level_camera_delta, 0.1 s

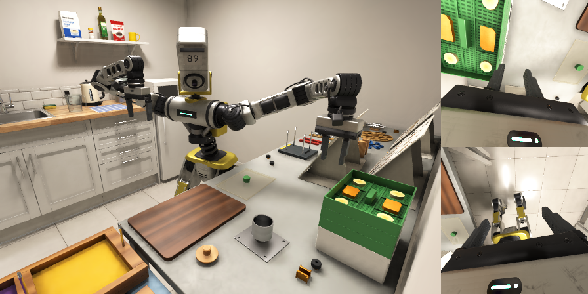R -342 224 984, 0 100 0, -84 0 55, 110. L 332 270 640, 0 100 0, -72 0 69, 41. Base. Camera 486, 0 35 94, 100 0 0

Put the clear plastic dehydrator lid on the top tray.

R500500500 L467499509501500501503 B500500500
